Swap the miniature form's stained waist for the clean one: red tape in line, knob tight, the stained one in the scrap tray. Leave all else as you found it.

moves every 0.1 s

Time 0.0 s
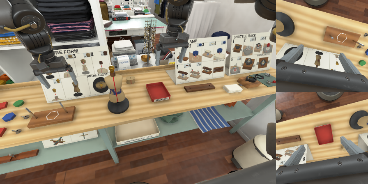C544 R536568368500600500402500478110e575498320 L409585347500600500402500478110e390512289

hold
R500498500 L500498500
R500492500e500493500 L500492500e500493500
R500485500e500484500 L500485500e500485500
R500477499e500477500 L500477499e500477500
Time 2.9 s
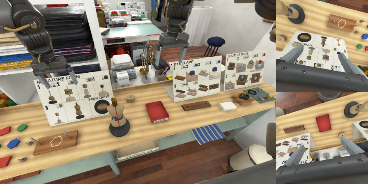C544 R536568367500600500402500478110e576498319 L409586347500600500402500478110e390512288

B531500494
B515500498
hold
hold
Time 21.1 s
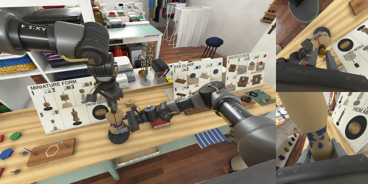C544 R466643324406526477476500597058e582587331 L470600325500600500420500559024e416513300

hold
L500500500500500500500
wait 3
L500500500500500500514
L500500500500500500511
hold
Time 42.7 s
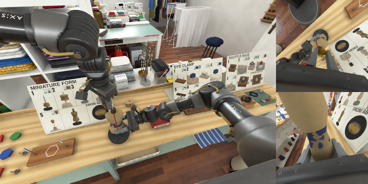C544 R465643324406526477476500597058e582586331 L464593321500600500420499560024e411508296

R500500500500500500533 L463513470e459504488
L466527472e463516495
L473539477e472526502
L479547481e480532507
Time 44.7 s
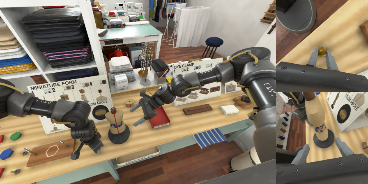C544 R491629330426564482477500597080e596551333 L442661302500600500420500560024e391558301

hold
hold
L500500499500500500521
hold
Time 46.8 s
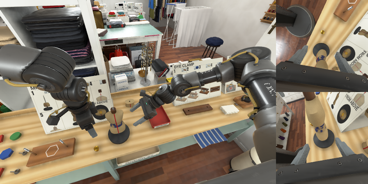C544 R491628330426564482477500597080e596550333 L449607307500600500452500588085e394514293

L525457522500520500500
L532469528500515500500
L538483533500508500500
L537493532500503500500
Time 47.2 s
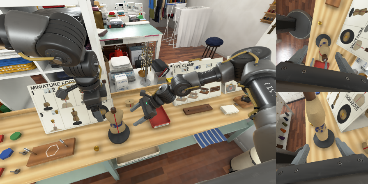C544 R491628330426564482477500597080e596550333 L461593318500600500472500596085e406506294

L530499526
L519501517500500500500
L508501508
hold
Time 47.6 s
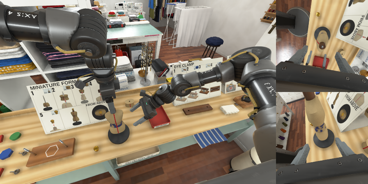C544 R491628330426564482477500597080e596550332 L470593325500600499473501596085e417507297

hold
hold
L500512500e500504503
L500524500
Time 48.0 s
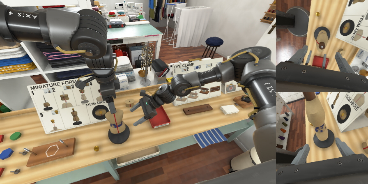C544 R491628330426564482477500597080e596550333 L470594325500600500473500596085e417508298

L500536499
L499540500
L500540500501501500500
L500536499
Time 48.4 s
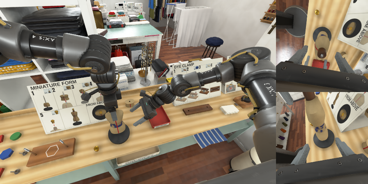C544 R491629330426564482477500597080e596551332 L470609325500600500473500596085e417518302

L501528499
L501520499
L501511500
hold
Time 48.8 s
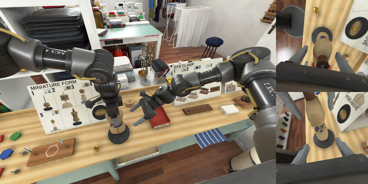C544 R491629330426564482477500597080e596551333 L470618325500600500474500596085e417524305

hold
L500500499500500500460
L500500499500500500460
L500500500500500500460
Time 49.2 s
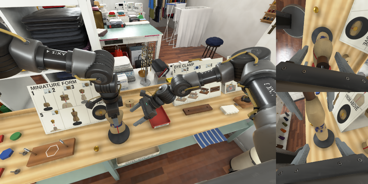C544 R491629330426564482477500597080e596551333 L470619325500600500474500596076e418524305

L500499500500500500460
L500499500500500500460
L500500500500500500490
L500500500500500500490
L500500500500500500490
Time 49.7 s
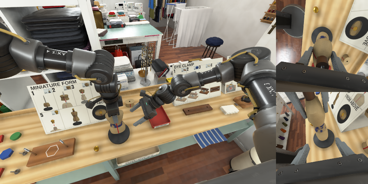C544 R491629330426564482477500597080e596551333 L470619325500600500474500596055e418524305

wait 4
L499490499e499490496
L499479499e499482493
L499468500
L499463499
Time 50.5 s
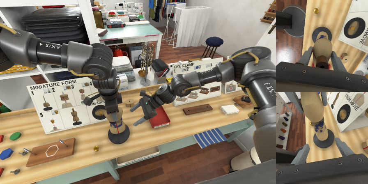C544 R491628330426564482477500597080e596550332 L470612325500600500474500596056e417518303

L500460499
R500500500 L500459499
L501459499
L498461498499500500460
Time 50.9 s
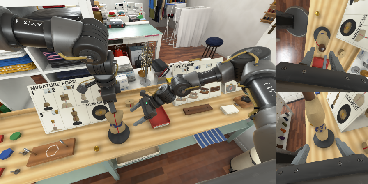C544 R491628330426564482477500597080e596550332 L470596325500600501473499596045e417509298

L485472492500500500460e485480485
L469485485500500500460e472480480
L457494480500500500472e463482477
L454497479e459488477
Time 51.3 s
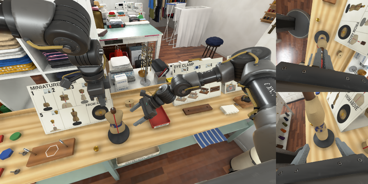C544 R491629330425564482477500597080e596551332 L460588320500600501473499596000e407501291

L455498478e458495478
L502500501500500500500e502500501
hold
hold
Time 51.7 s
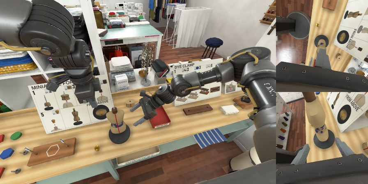C544 R491629330426564482477500597080e597551333 L456588318501600501474499596000e404500289

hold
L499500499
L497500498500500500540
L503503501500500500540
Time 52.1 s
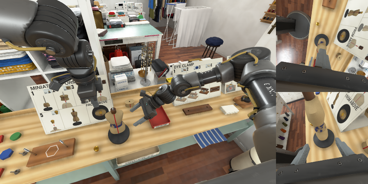C544 R491629330426564482477500597080e596551333 L456588318500600501473499596000e404500289

L514507507500500500540
L521510511500500500540
L523510512500500500540
L521510511500500499540
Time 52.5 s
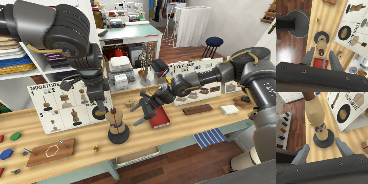C544 R491629330425564482477500597080e595551332 L462591321500600500473500596052e409503292

L519509510500500499534
L513507507
L507503504
hold
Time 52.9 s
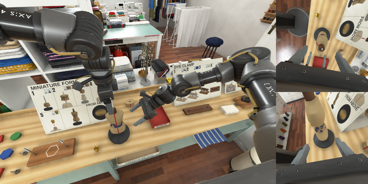C544 R491629330426564482477500597080e596551333 L468594324500600500473500596086e415505296

hold
hold
L500500499
hold
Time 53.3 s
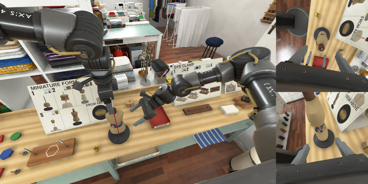C544 R491629330426564482477500597080e596551333 L468594325501600500473500596086e416505296

L502508500
L504519501
L504532501
L502539501e506523513
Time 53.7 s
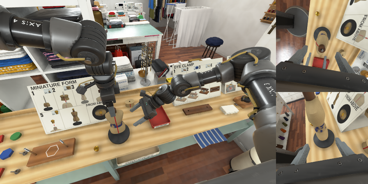C544 R491629330426564482477500597080e596551333 L469600325501600500473500596086e416510299

L500541500
L499538500
L500531500
L501523500
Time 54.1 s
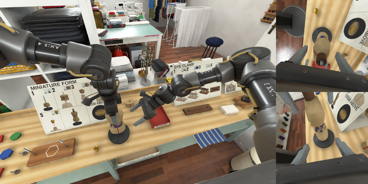C544 R491629330426564482477500597080e596551332 L469615325500600500473500596086e417519303

L501514500
hold
L500501500
L500500500500499501460
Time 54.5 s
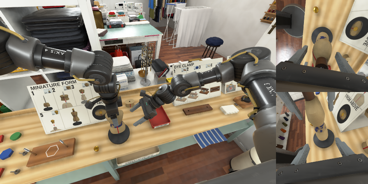C544 R491629330426564482477500597080e596551332 L470619325501600500473500596086e418522304

L500500500500499501460
L500500500500500500460
L500499500500500500460
L500499500500500500490
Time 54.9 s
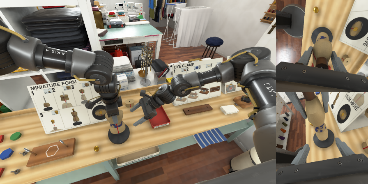C544 R491629330426564482477500597080e596551333 L469619325500600500473500596056e418522304

L500499500500500500490
L500500499500500500490
hold
hold
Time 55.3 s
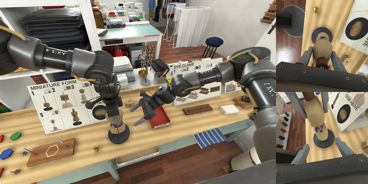C544 R491629330426564482477500597080e596551332 L470619325500600500473500596056e419522304

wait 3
L499490500
L499479500
L500467500
L501461499e499471487
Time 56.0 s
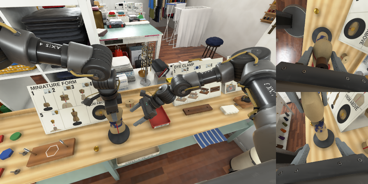C544 R491629330426564482477500597080e596551332 L469612325500600500473500596056e418517302

L501458499
L501458499
L500460500
L497463499
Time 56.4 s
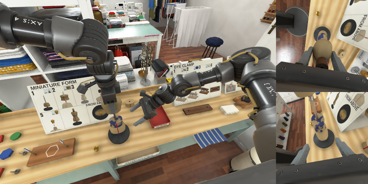C544 R491629330426564482477500597080e596551333 L470596325500600500473500596056e417506297

L485472493
L470484485
L460493480e460492482
L457498478e458495481
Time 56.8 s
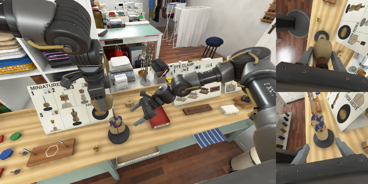C544 R491629330425564482477500597080e596551332 L460588320500600500473500596056e407501291

L456500477e458497480
R499500500 L457499477e458498478
R493500498 L458498477e459499476
R484500496 L458498477e460500474
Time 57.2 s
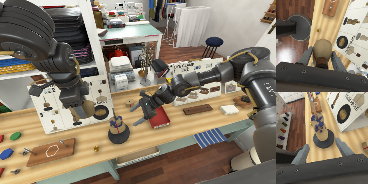C544 R490629330426564482477500597080e595551333 L443588311500600500473500596056e391500282

R474500492501500500500 L458499478e462501473
R468501491 L459499480e465502472
R470501491 L466500483e471503476
R478500494500499500500 L475499487
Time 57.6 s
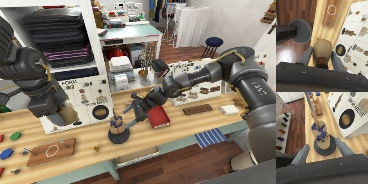C544 R479629327426565482476500597080e586552336 L428588304500600500473500596056e378501272

R489500497 L488499493
R497500499 L497499497
hold
hold
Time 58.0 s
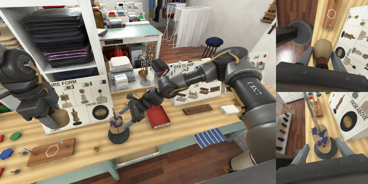C544 R476629326426564482476500597080e582552337 L425587302500600500473500596056e374502269

hold
R492502498
R484504496
R480505495
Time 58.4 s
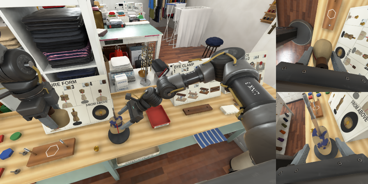C544 R473630326426564482476500597080e580553338 L425587302500600500473500596056e374501270

R480503495
R482502496500501500500
R484501496
R491500498
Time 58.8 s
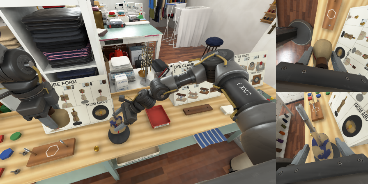C544 R466631324426564482476500597080e573555339 L425588302500600500473500596056e375501270

hold
R500500500
R500500500500500500460
R500500499500500500460
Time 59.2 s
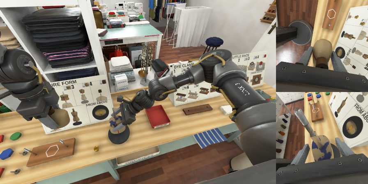C544 R465631324426564482476500597080e572555339 L425587302500600500473500596056e374501269

R500500500500500500460
R500500500500500500460
R501500500500500500460
R501500500500500500490
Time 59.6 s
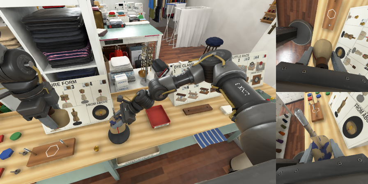C544 R465631324426564482476500597047e572555339 L425588302500600500473500596056e375501270

R500499500500500500490
R500499500500500500490
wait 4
R500487500
R500474500e503477500
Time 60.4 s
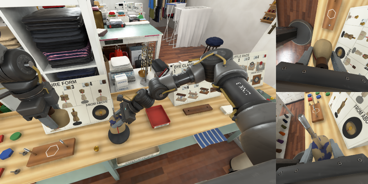C544 R465628324426564482477500597047e572555339 L425588302500600500473500596056e375502269

R500459500
R500453499
R500449498
R500448498
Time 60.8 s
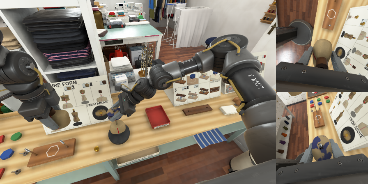C544 R465611324426564482477500597047e574543338 L425589302500600500473500596056e374502270

R500448499e505460491
R502450500e508463490
R516462508500504500500
R532477517500508500500
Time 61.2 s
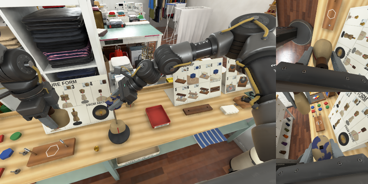C544 R469593326425565485480500598047e579528334 L425588302500600500473500596056e375502270

R545498523500511500500
R549513526500513500500
R546527525500513500500e542519489
R541536524500513500500e537523490
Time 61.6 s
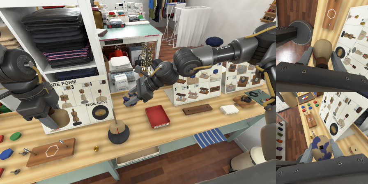C544 R486599335423564497496500600047e596531329 L425587302500600500473500596056e374501269

R537541523500513500500
R536543521500513500500
R537544521500513500500
R539545521500513500500
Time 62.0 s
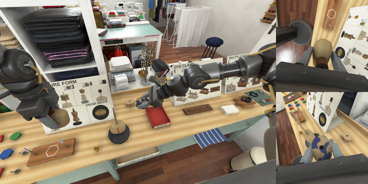C544 R501616344424564511514500599047e609543325 L425587302500600500473500596056e375501269

R540544521500512500500e525529486
R541542521500511500500e522525486
R541541522500509500500e522524484
R541538521500507500500e522528482
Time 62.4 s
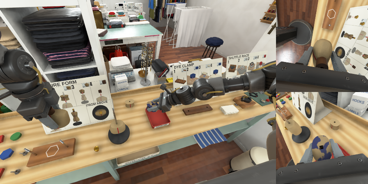C544 R517632352426564521527500596047e618554320 L425588302500600500473500596056e375501270

R537531518
R529520514
R516510508
R506504502
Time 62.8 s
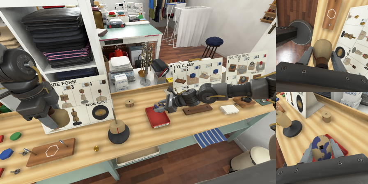C544 R527640357427564522529500596047e623560315 L425587302500600500473500596056e374501269

R500500500
hold
hold
R500512499
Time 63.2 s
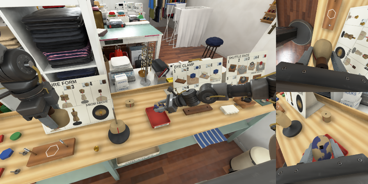C544 R527640357427564522529500596047e624560315 L425587302500600500473500596056e375501269

R499525498500501500500
R499537498
R499538499
R500531499
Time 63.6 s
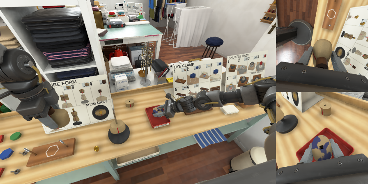C544 R527654356427564523530500595047e621567316 L425587302500600500473500596056e375501269

R501520499
R501512500
R501509499
R500505500
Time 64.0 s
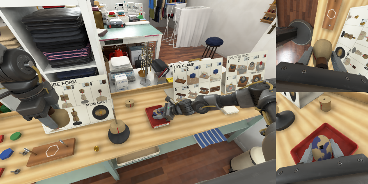C544 R527659356427564523530500595047e619572317 L425587302500600500473500596056e374501270

hold
R500501500
hold
hold
R500501500500500500514
R500501500500500500513
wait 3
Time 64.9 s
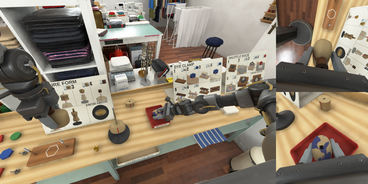C544 R527659356427564523530500595057e619572317 L425587302500600500473500596056e374501270

hold
hold
hold
R500493499
R502481499
